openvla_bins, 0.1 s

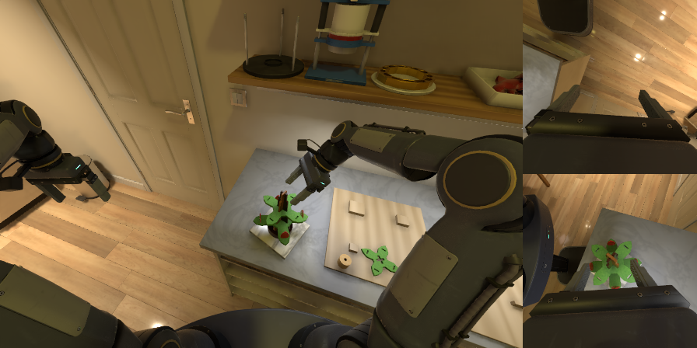R 96 51 627, -55 63 55, -8 -70 71, 75. L -474 60 536, 0 70 71, -100 2 -2, 110. Base. Camera 1586, 0 -70 -71

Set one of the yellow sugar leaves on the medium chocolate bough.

144 131 128 128 131 127 173 128 128 128 128 128 128 255 128 128 128
